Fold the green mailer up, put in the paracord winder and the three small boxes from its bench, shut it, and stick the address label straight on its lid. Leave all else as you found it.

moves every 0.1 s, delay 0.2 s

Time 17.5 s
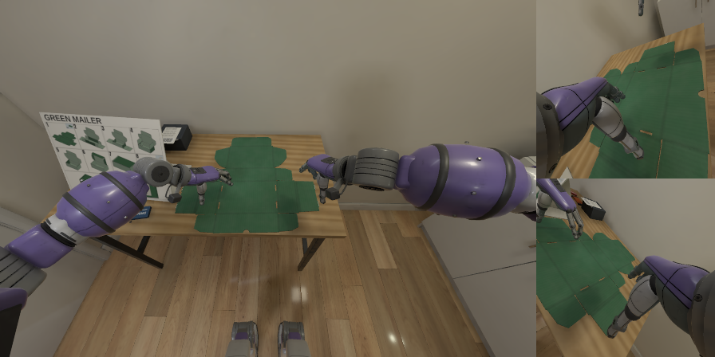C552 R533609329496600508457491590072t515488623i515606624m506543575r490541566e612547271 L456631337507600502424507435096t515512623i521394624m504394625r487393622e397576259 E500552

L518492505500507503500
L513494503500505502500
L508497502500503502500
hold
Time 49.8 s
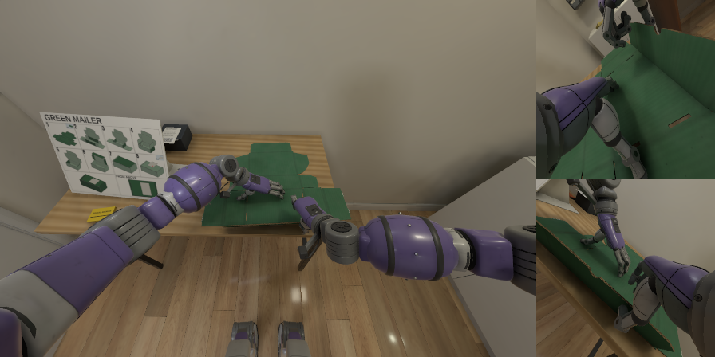C552 R525637317493597523471476593029t516516607i516577607m506544574r490540566e605569266 L493650341501600505400501494096t515537606i521370607m504368607r487369604e431584280 E500552

R499499516497502499500
R499500515t500501499 Lm500505504
R499502514498501499500
R499504514497500500500 Lm501506504
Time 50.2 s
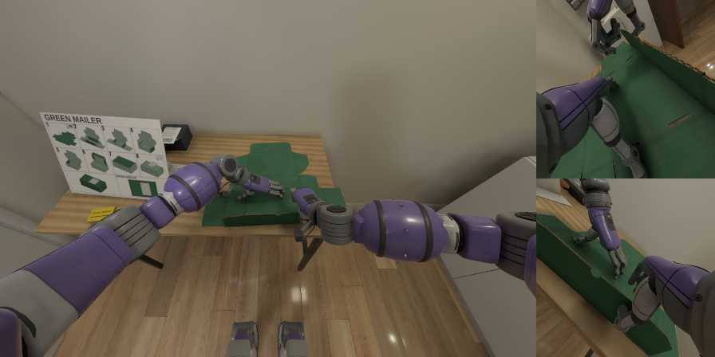C552 R525636323495598517473482595029t516516607i516577607m506544574r490540566e602568271 L493650341501600505400501495096t515537606i521370607m503368608r487369604e431584280 E500552

R499504515498500500500
R500505514 Lm501507504
R500505513t499502499
R500506512 Lm502507504
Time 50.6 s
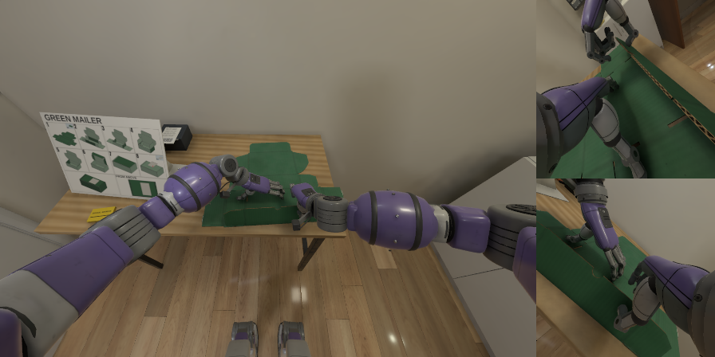C552 R524637328496599514474486595029t516516607i516577607m506544574r490540566e600567274 L493650341501600505400501494096t515537606i521371607m503368608r487369604e431584280 E500552

R500507511 Lt500498502
R500508509e495500506 Lm502508504
R500508509
hold
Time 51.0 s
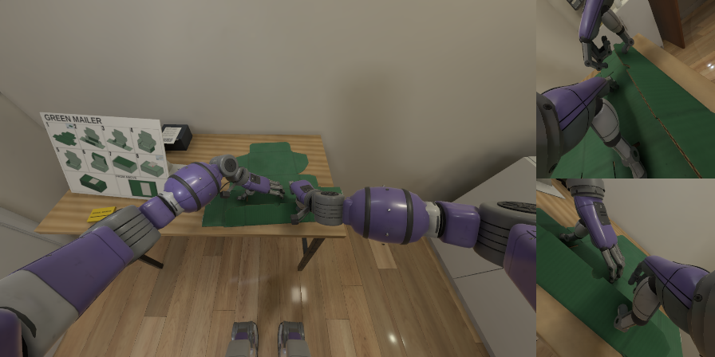C552 R524639332496599514474486596028t516517607i516577607m506544574r490540566e598568275 L493650341501600505400501494096t515537606i521371607m503368608r487369604e431584280 E500552

Lm503507504
hold
Lt501498502
Lm504508504
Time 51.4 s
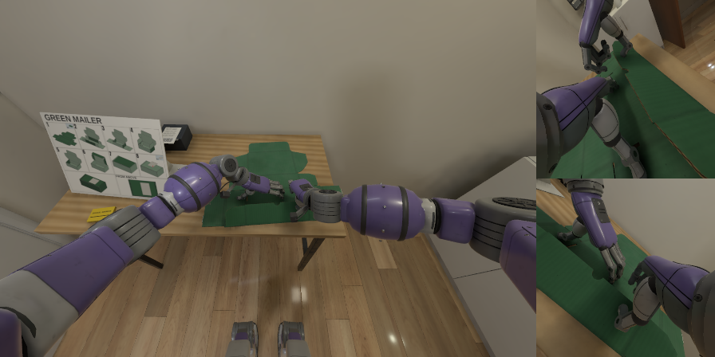C552 R524640334496599514474486596028t516517606i516577607m506544574r490540566e597568277 L493650341501600505400502494096t514537606i521371607m503369608r487369604e431584280 E500552

R501500501500499500500
R502495499t499500500
R503492493501500500500t499500500 Lm504508504
R503492487501501500500t499500500 Lt501497502
R503495482 Lm504508504
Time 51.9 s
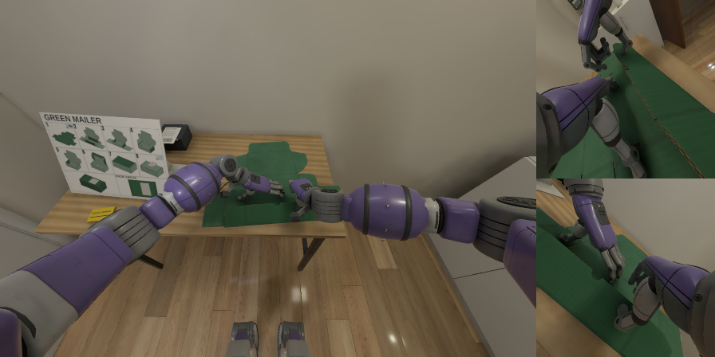C552 R524639333496599513473486595028t516517607i516577607m506544574r490540566e598567276 L493650341501600505400502494096t515537606i521371607m503369608r487369604e431584280 E500552

R503498481500501500500
R502500480t501500500
R502501482
R501503483 Lt500497503
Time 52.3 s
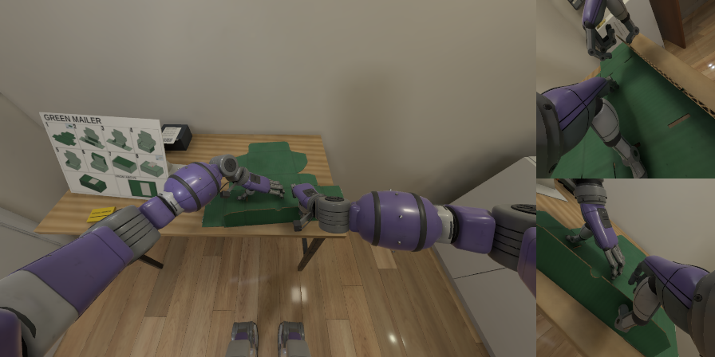C552 R525636326496599514475485596028t515517607i516577607m506544574r490540566e601567273 L493650341501600505400502494096t515537605i521371607m504370608r487369604e431584280 E500552

R501504486
R501504491
hold
hold
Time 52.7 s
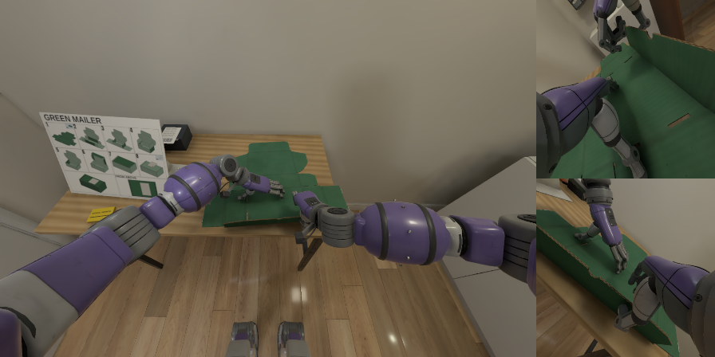C552 R526637319496599514475485596028t516517607i516577607m506544574r490540566e603568269 L493650341501600505400502494096t515537606i521371607m504370608r487369604e431584280 E500552

hold
R499498506 Lm503508505
R499496513e497495509
R498497518
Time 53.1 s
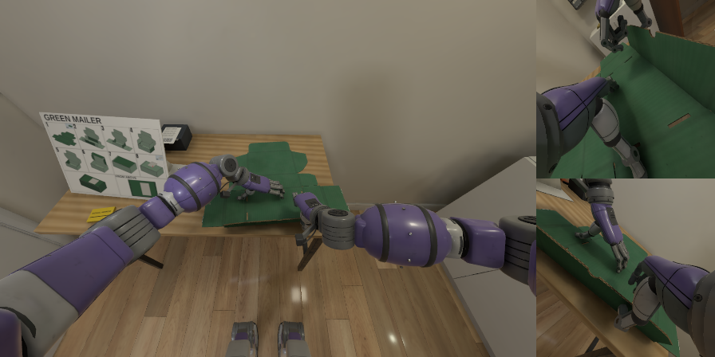C552 R526637319496599514475486596028t516517607i516577607m506544574r490540566e603568269 L493650341501600505400502494096t515537606i521371607m504370608r487369604e431584280 E500552

R498498520
R498500520
R498502519t499500500 Lt500496503
R499505519
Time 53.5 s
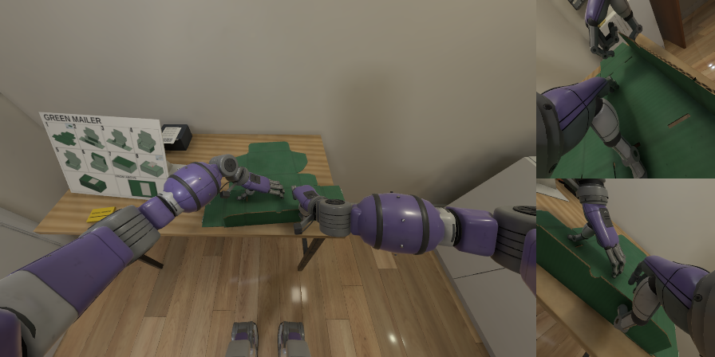C552 R525636326496599514475486596029t516516607i516577607m506544574r490540566e601567272 L493650341501600505400502494096t515537606i521371607m504369608r487369604e431584280 E500552

R499506518
R499509517
R499510514t499502499
R499511511
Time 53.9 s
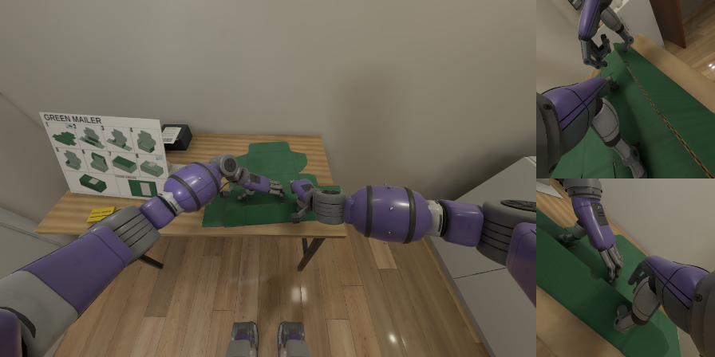C552 R525638333496599514475486596030t516515607i516577607m506544574r490540566e599567275 L493650341501600505400502494096t515536606i521371607m504369608r487369604e431584280 E500552

R500513511e493502505 L499508498t500497503
R500513509
R500513507
R501513506 Lt501497502m504506503
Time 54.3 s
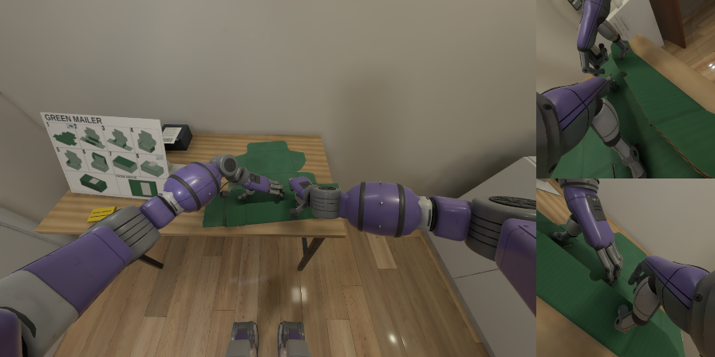C552 R524641337496599514475486596029t515516607i516577607m506544574r490540566e596568278 L493650342501600506400502494096t514536606i521371607m504371609r487369604e431584280 E500552

Rt501502500 Lt502497502
Rt502502500 Lm504505503
R501512506501500500500
Lt503497502
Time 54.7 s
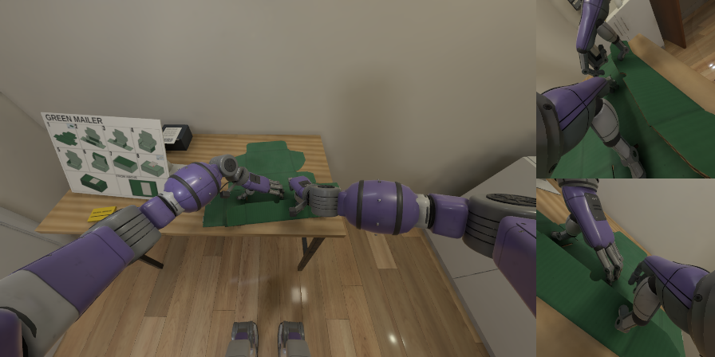C552 R524641338496599513475487596029t515516607i516577607m506544574r490540566e595568279 L493650342502600506400502493096t514536606i521371607m504371609r487369604e432584281 E500552

Lm504504503
Rt502502499
Lt503498502
hold
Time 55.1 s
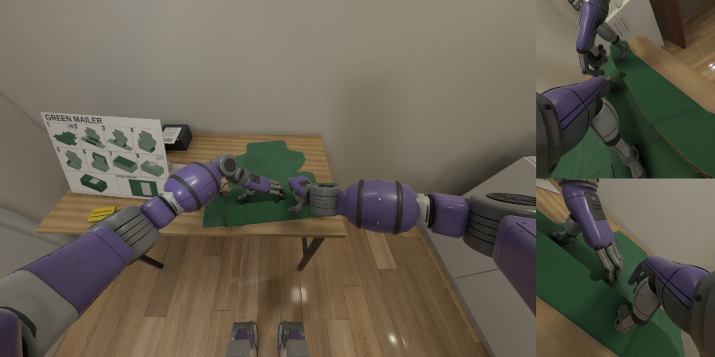C552 R524641338497599512474487596029t515516607i516577607m506544574r490540566e595567279 L493650342502600506400502494096t514536606i521371607m504371609r487369604e432584281 E500552

Lt503498502m505503502
Rt502501500 Lt503498502
hold
hold
Lt503499502m504503503
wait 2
Lm503503502
R500512504t503500500 Lt504499501
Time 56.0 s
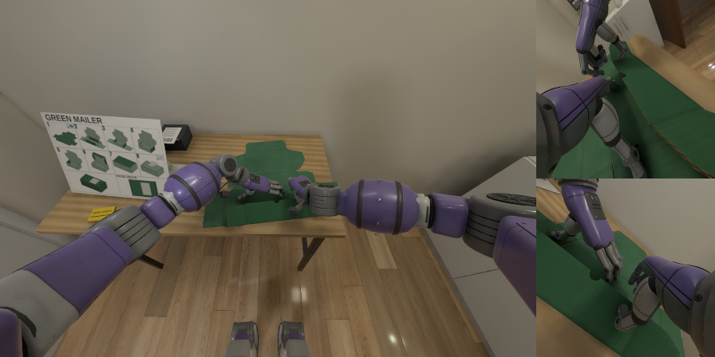C552 R524641338497599513474487596028t516517606i516577607m506544574r490540566e595567279 L493650342501600506400502494096t515537606i521371607m505370608r487369604e432584281 E500552

hold
Lm502503502
hold
Lt503498501
Rt502500501
hold
hold
Lm502502502
Lt503499501
Lm501502503
hold
Rt503501500
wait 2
Lt503499500
Lm501501501
Lt502499500
Lt502500500
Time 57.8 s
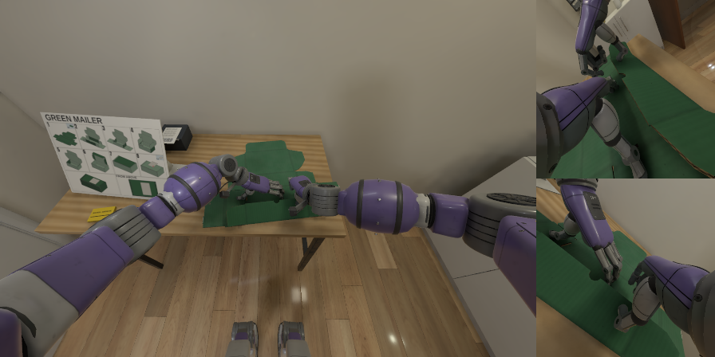C552 R524641338497599513474487596029t516517607i516577607m506544574r490540566e595567279 L492650342502600505400502494096t516536605i521371607m504370608r487369604e431584281 E500552

Lt502500500
R501509503
R501504502501500500500 Lt501500500
R502499500501499500500t503500500
R501495496t502500500
R501492491
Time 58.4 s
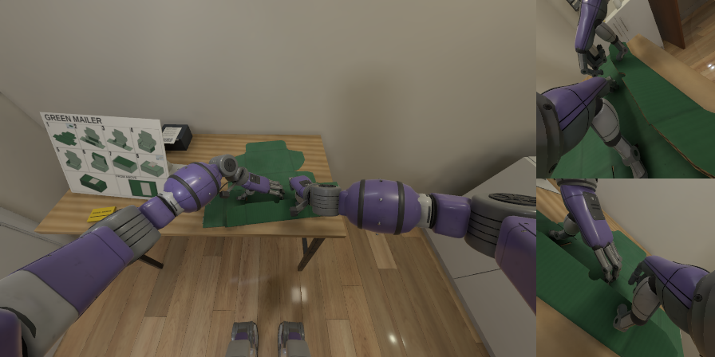C552 R525640337497599513474487596029t517516607i516577607m506544574r490540566e596567278 L493650341502600505400502494096t516537605i521371607m505370608r487369604e431584280 E500552

R502492485t499501500
R503495482 Lt499500500
R502497481t498500500
R502499481t498500500
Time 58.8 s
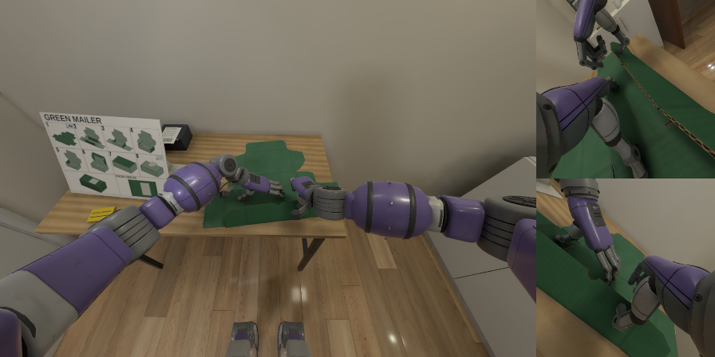C552 R525637333497599514473486595028t519517607i516577607m506544574r490540566e599566276 L493650341502600505400502494096t516537605i521371607m505370608r487369604e431584280 E500552

R502501481501500501500t498500500 Lm500501502
R503503481503500501500e507502489 Lt499500500m499501502
R502505481504500501500
R502506484504500501500
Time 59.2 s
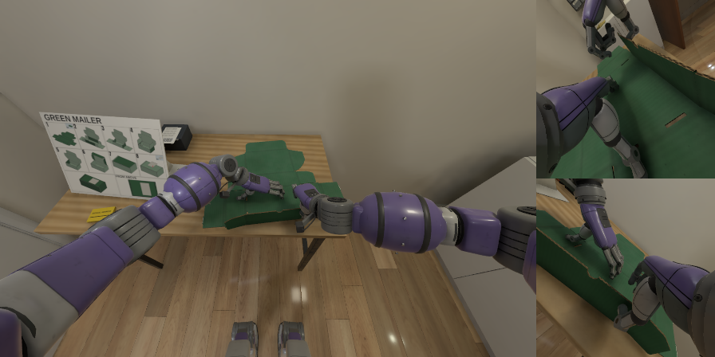C552 R526636325496599515474484595028t516517607i516577607m506544574r490540566e602566272 L493650341502600505400502494096t516537605i521371607m505369608r487369604e431584280 E500552

R502507487504500501500 Lt498499500
R501505492503500501500
hold
hold
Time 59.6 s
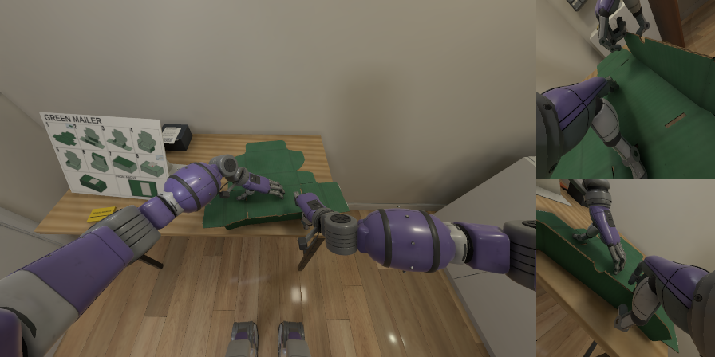C552 R527638319495598521474478594028t516517607i516577607m506544574r490540566e604568267 L493650341502600505400502494096t515537605i521371607m504369608r487369604e431584280 E500552

R500501501500500500500
hold
Lm499503502
hold
hold
R500501501
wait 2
R501501500501502500500t500504499i500498500 Lm500503503
R501502499502505501500t501506500i501495501
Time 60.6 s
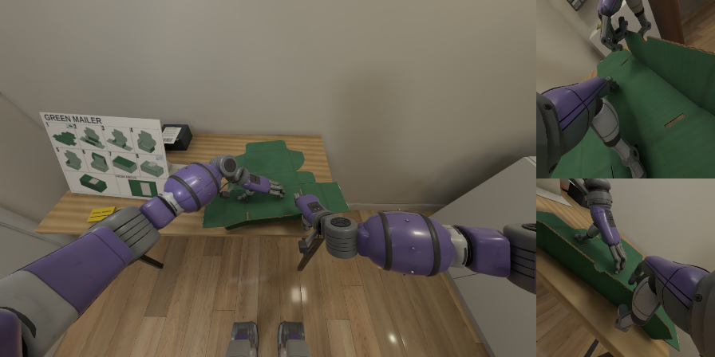C552 R527638319494597522474477594028t516517607i516577607m506544574r490540566e604569266 L493650341502600505400502494096t514537605i521371607m504369607r487369604e431584280 E500552

R500502498502506501500
R500502497502506500500i500495500 Lt500499500m500504503
R500502498502505500500t500501500i500495500
R501502499502505500500i501495500
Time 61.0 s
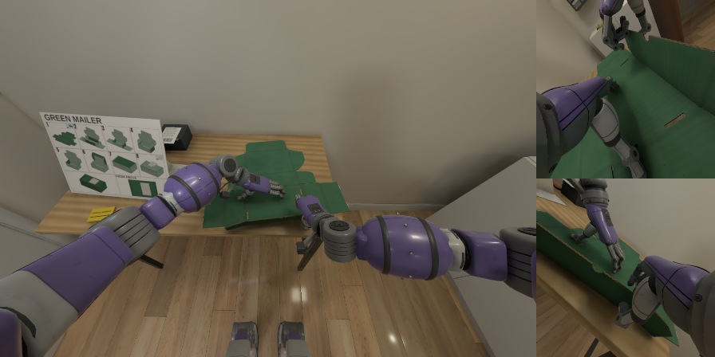C552 R527638318495597524479475595021t517522607i517573608m506544574r490540565e604571265 L493650341502600505400502494096t514537605i521371607m504369608r487369604e431584280 E500552

R501502499501504500500t499496500i500495500
R501502499501503500500i501495500
Ri501495500
Ri501495500
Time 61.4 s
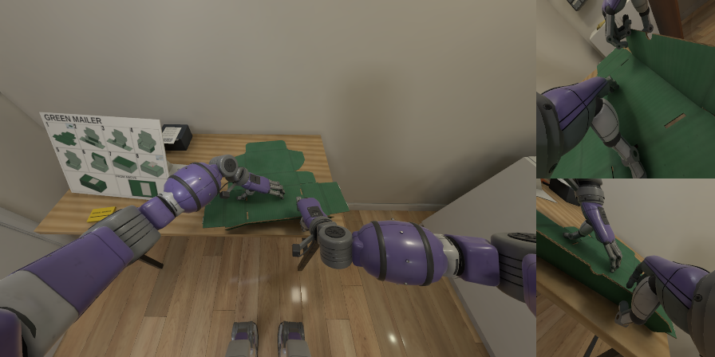C552 R527639318496596527486473595018t517522607i517567608m506544574r490540565e602574264 L493650341502600505400502494096t515537605i521371607m504369608r487369604e431584280 E500552

Ri500495500
Ri500495500
Ri500495500r500500501 Lt501500500m500505504
Ri501495500
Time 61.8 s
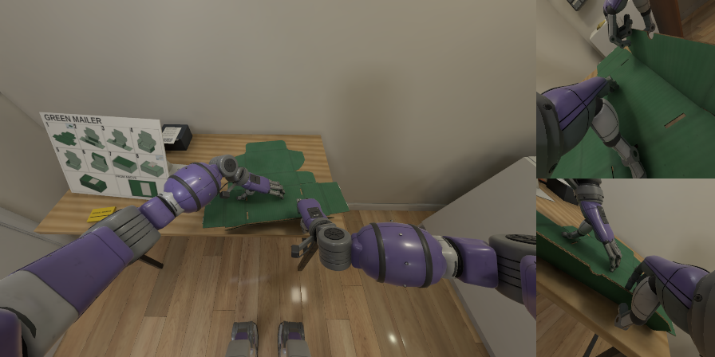C552 R528639317497596528487472595018t516519607i518561608m506544574r490540565e602574264 L493650341502600505400502494096t515537605i521371607m504369608r487369604e431584280 E500552

Ri501495500
Ri501495500 L499500499
Rt501505499i501496498r500500499 L499491499
R502500500t502514496i502490492m500500497r500500497 L501489498500500502500
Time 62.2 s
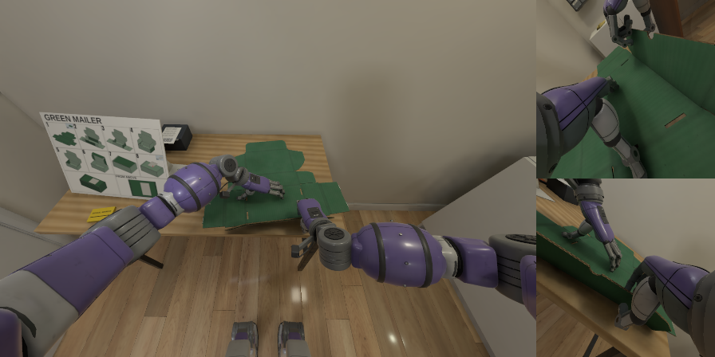C552 R528639317497596528487472595015t516519607i519555608m506543574r490541566e602574264 L493650341502600505400502494096t515537605i521371607m504369608r487369604e431584280 E500552

R504500498t502523492i503483487 L504492497501500501500t500499501m500500499
R507501495t503524490i504482486m500500497r500500497 L507499495502499501500m500497497
R511501493i503485490m500500497r500500497 L510500494502499501500m500496497
R515501492t503522489i504482487m500500497r500500497 L514501492503499500500e499502497
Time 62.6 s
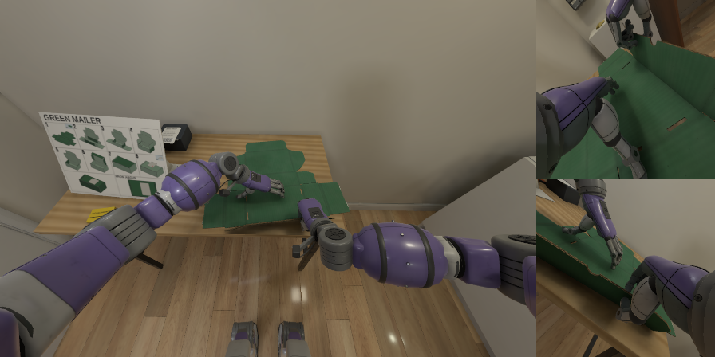C552 R528639317497596528487472595000t517530604i521546603m506543571r490541564e603574263 L493647340500600505400500494096t515537605i521371607m504374611r487369604e430584279 E500552

R517502490t503521487i505481484m500500497r500500497 L518500490504499500500
R519502489m500500497r500500497 L519501489504499500500
R519503488499501500500m500500497e513489490 L519500489504499500500
R519503489m500500497r500501498 L519500489504498500500
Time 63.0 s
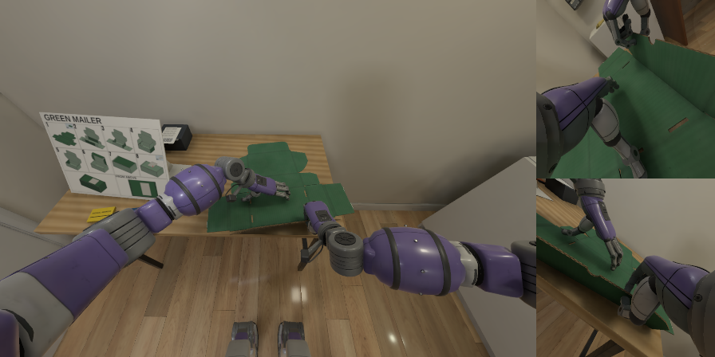C552 R533638314496596528487472595000t517533607i520547606m506544568r490541560e607571259 L499647337499599510400500493096t515536606i521371607m504370608r487369604e429585278 E500552

R519503489 L518500490504498500500
R519504488i505480482m500501498 L519501489504499501500
R520504489r499501499 L519500489505499501500
R519504489 L519500490505499500500
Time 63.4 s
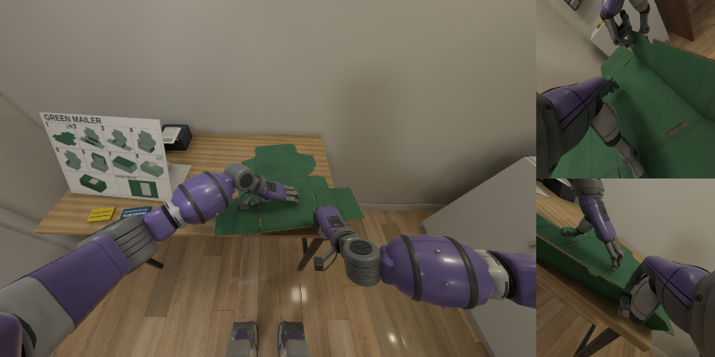C552 R541638310496596528488472595000t517534607i520547606m506544564r490541557e612567255 L506647333499599516400500490096t515536606i521371607m504370608r487369604e431587275 E500552

R518504489 L517501490504499500500
R515504490 L515501492503499500500
R513504491 L512500493503499500500
R511504493 L509501495502499500500
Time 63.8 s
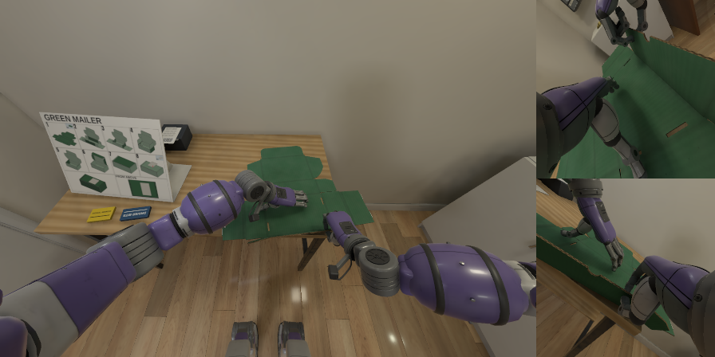C552 R548638306496596528488471595000t517534607i520547606m506545563r489542556e616562250 L514647329497598522401500489096t515536606i521371607m504370608r487369604e434590273 E500552

R508504495 L507501496
R505504497 L504500498501500500500
R503504498
hold
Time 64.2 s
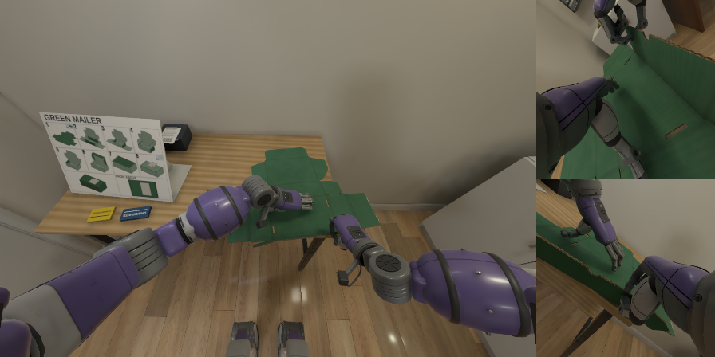C552 R552638303496596528488472595000t518534607i520547606m506545563r489542556e618559247 L518647327497597525401500487096t515536606i521371607m504370608r487369604e436592272 E500552

hold
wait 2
R500504499 L499500501 B499498501
R499504499 L497500501 B499496501
R497504499 L497500501 B499495502
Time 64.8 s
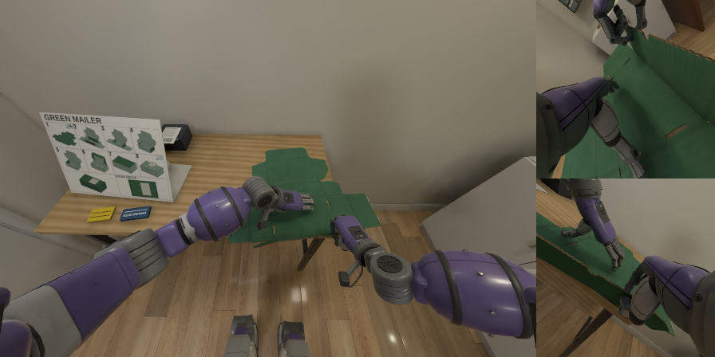C552 R552638303496596528488472595000t518534607i520547606m506545563r489542556e618559247 L518647327497597525401500488096t515536606i521371607m504370608r487369604e436592271 E500552

R496503499 L496500501 B499494502
R495503500499501500500 L494501501 B499492503
R494503500 L493501501500501500500 B498491503
R493504499499501500500 L493500501 B498490504
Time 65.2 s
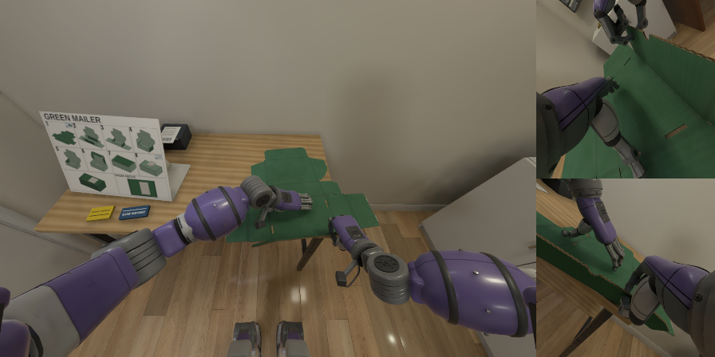C552 R550638303497596528488472595000t518534607i520547606m506545563r489542556e617560247 L517647327497597525401500488096t515536606i521371607m504370608r487369604e434592271 E500552

R492504499 L492500502 B498489504
R491504499499502500500e494508508 L491500502500501500500 B498487505
R490503500 L491501503 B498486505
R489503500 L490500502500501500500 B498486505
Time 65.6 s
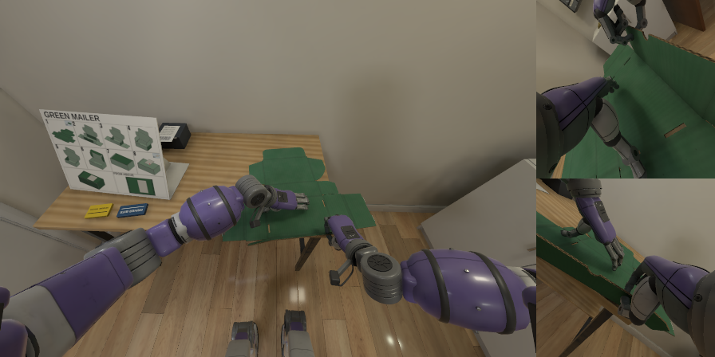C552 R547638304497596528489472595000t518534607i520548606m506545563r489542556e616563249 L513647328498597526401500489096t515536606i521371607m504370608r487369604e432591271 E500552

R489503500499501500500 L489500503500501500500 B497485505
R488504500499502500500 L489500503 B497485506
R488504500 L488500503500502501500 B497484506
R487503500 L489500502 B497483506
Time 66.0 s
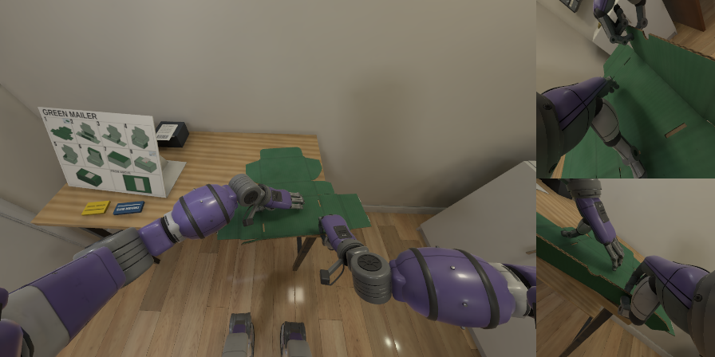C552 R542638304497596528490472595000t518534607i520548606m506545563r489542556e613566251 L509647328498597526400501490096t515536606i521371607m504370608r487369604e428590271 E500552

R486503501499502499500 L488501503 B497483506
R487503501 L489500502499501500500 B497483507
R487503501500502500500 L487500503 B497483507
R487503501 L487500503500501500500 B497483507
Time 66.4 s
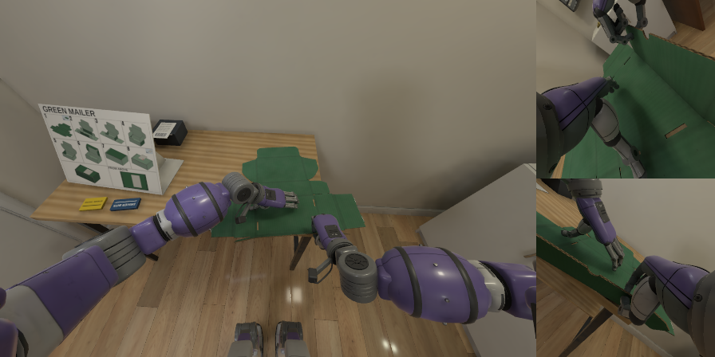C552 R536638304498596528492472596000t518534607i520547606m506545563r489542556e609570254 L504647329498597526400500492096t515536606i521371607m504370608r487369604e425589271 E500552

R486504500499501500500 L488501503500502499500 B497483506
R487504500499502500500e488509509 L488500503 B498483506
R486503501 L487500504500501500500 B497483506
R487503501 L489500504 B497484506
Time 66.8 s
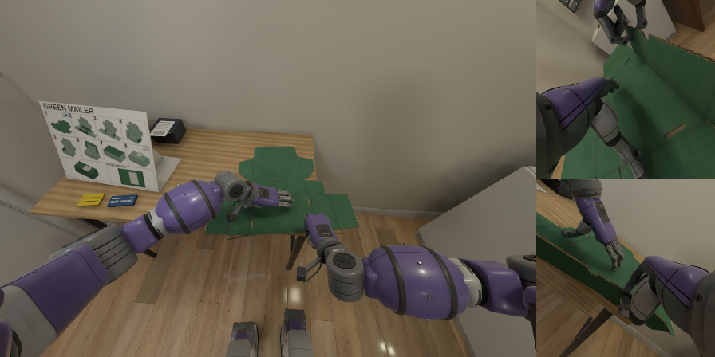C552 R531638305498596529494471596000t518534607i520547606m506545563r489542556e605575256 L499647331499597525400500495096t515536606i521371607m504370608r487369604e421587271 E500552

R488503501499501500500 L489501503500501500500 B497484506
R488503501499502500500 L489500503500501500500 B498485506
R489503501t501519485i505480481r500501499 L490500503500501500500 B498486505
R490503501 L490500503500501500500 B498487505
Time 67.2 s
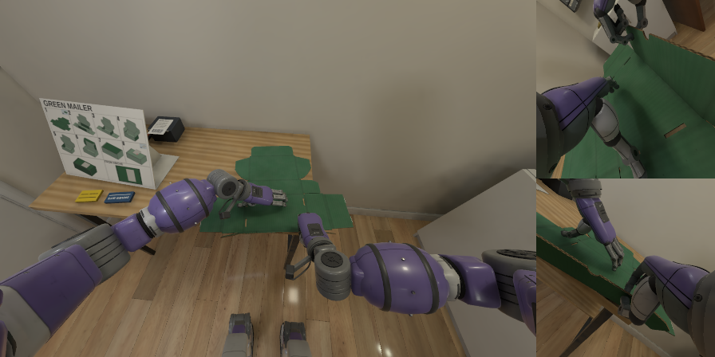C552 R526638306498596529496471596000t518534607i520547606m506545563r489542556e600578259 L494647332499597526400500496096t515536606i521371607m504370608r487369604e419586271 E500552

R491504501499501499500 L491501502500501500500 B498488504
R491503500 L492500502 B498489504
R492503500499501500500 L493500503500501500500 B498489504
R493503501499501500500 L494500503 B498491503
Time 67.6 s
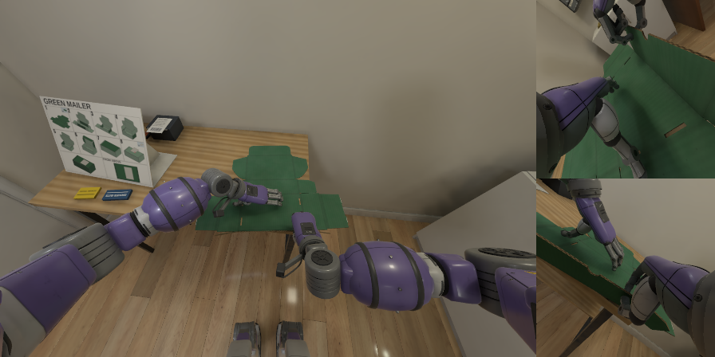C552 R522638306499596528497472596000t518534607i520548606m506545563r489543555e596581261 L490647333500597526400500497096t515536606i521371607m504370608r487369604e417585271 E500552

R495503500 L495500501 B499492503
R496503500 L495500501 B499494502
R497503500499501500500 L496501501 B499495502
R498503500 L498501501 B499496501
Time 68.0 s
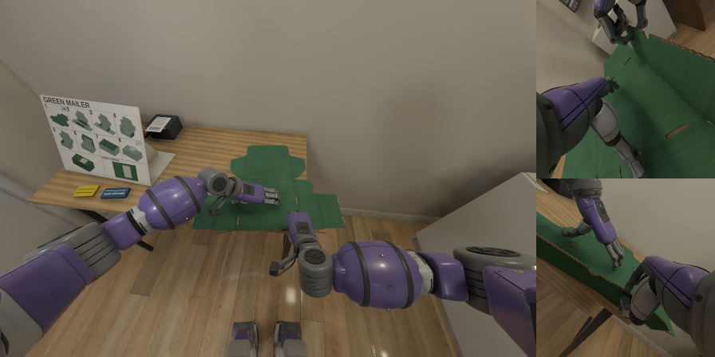C552 R519638307499596528498472596000t518534607i520548606m506545563r489543555e594583262 L488647334500597526400500498096t515536606i521371607m504370608r487369604e416584271 E500552

L498500500
R500503499
L500500500499501500500
hold
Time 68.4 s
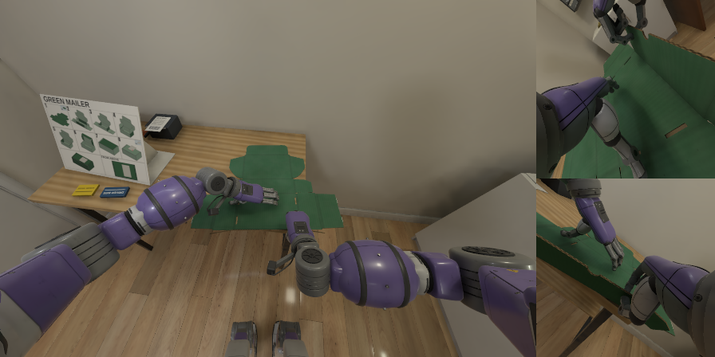C552 R518638307499596528498472596000t518534607i520548606m506545563r489543555e593584262 L487647334500597526400500498096t515536606i521371607m504370608r487369604e415584270 E500552

hold
hold
R500499500500500500500 L500499500
R500499501 L500498501
R500499501e501507503 Le495505502
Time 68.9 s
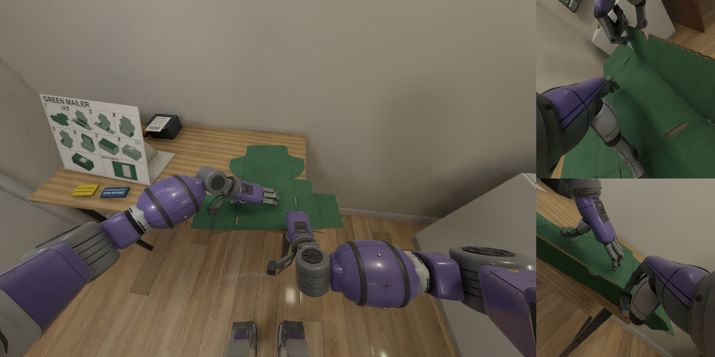C552 R518638307499596528498472596000t517534607i520548606m506545563r489543555e593584262 L487647334500597525400500499096t515536606i521371607m504370608r487369604e416584271 E500552

Re502513504 Le492511503
Re503518506 L500500499500500500500e490516504
Re503519506 Le490515506
Re502521506 Le490517506
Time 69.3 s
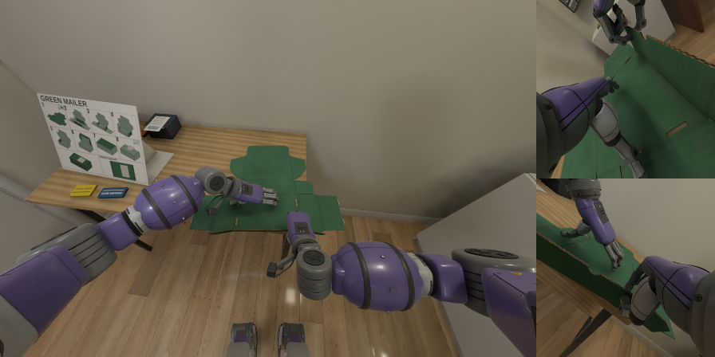C552 R518635305499596528498472596000t518534607i520548606m506545563r489543555e593584261 L487645331500597524400500499096t515536606i521371607m504370608r487369604e414583269 E500552

Re502523507 L500499501e491519506
Re501524507 L500500501e492519506
Re500523507 Le493518506
R500501500e499521506 L500500500e494516506
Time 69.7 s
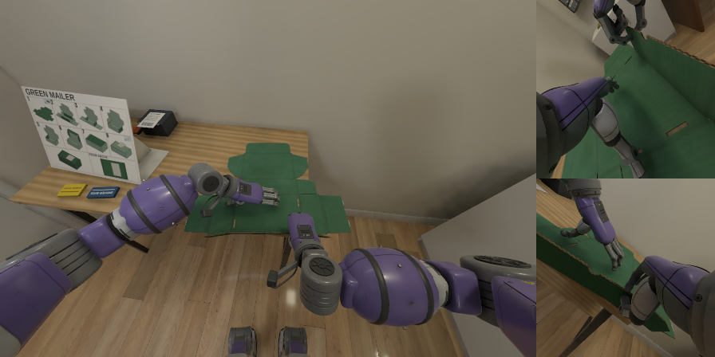C552 R518626299499596528498472596000t518534607i520548606m506545563r489543555e595583258 L487635326500597525400500499096t515536606i521371607m504370608r487369604e410581266 E500552

Rt501518486i505479480e499518505 L500500500e496514505
R500502500e499514504 L500501500e497511504
L500502500
hold
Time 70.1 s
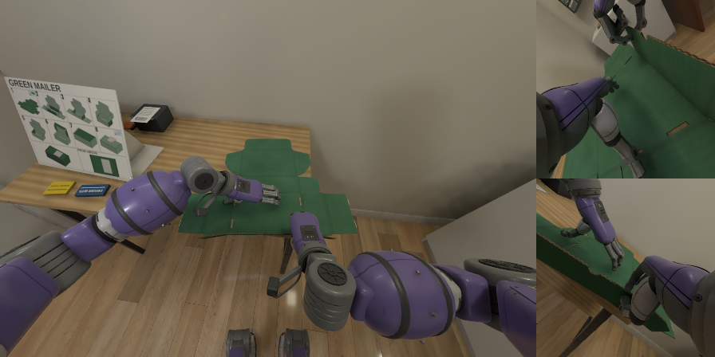C552 R518617295499596528498472596000t518534607i520548606m506545563r489543555e595583256 L487626323500597525400500499096t515536606i521371607m504370608r487369604e408579264 E500552

hold
hold
hold
hold
